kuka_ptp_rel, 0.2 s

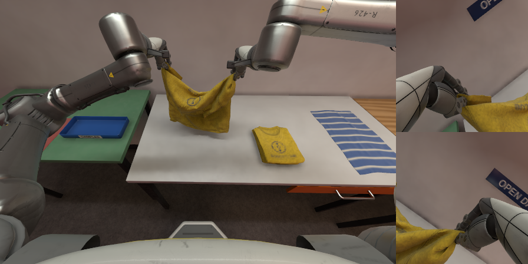R joints 93 67 -70 119 -129 75 -101, 634 -144 1186, 37 1 -93, 93 2 37, 0, tips 17 44 134, 26 57 136, 5 49 134, -11 51 132. L joints 63 50 -44 127 33 -90 67, 667 129 1200, 37 -6 -93, -92 12 -37, 0, tips 20 -57 129, 28 -62 136, 6 -58 134, -11 -53 132. Torso joints 756. Base. Head 0 50. Camera 133 0 1450, 64 0 -77, 0 -100 0

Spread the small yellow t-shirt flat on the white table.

R: PTP_REL {A1 1.38, A2 1.56, A3 1.30, A4 -1.37, A5 1.45, A6 -2.91, A7 -4.03}
R: GRIP(0.5)
L: PTP_REL {A1 0.59, A2 2.35, A3 2.20, A4 1.33, A5 1.13, A6 0.97, A7 -1.32}
